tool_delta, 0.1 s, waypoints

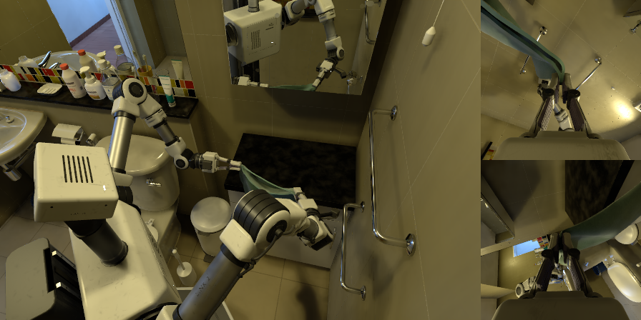R 137 858 618, -13 32 94, -9 94 -33, 5. L -77 846 749, 98 3 -21, 14 -85 51, 4. Camera 1866, -6 73 68, 100 8 0

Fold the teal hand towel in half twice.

R500500500500500500499 L500500499500500500497
